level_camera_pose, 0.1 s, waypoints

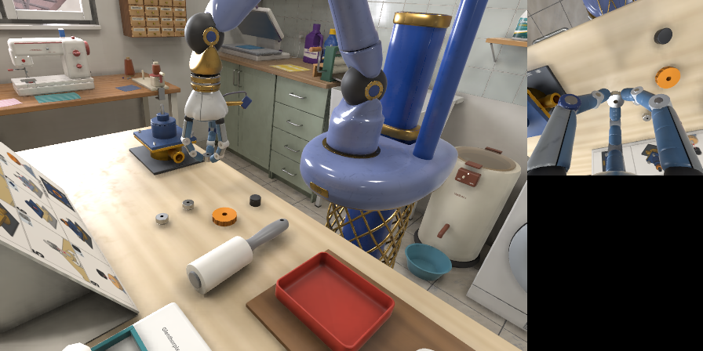R -108 312 659, 0 100 0, -11 1 -99, 19, tips 0 -17 146, 16 9 146, -15 9 146. Base. Camera 410, 3 48 88, 100 -6 0
R473578415500600500489501401019t500500500i500500500m500500500 B500500500

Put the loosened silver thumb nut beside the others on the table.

R476585410500600500484501401005t500512495i487492493m514491492 B500499500
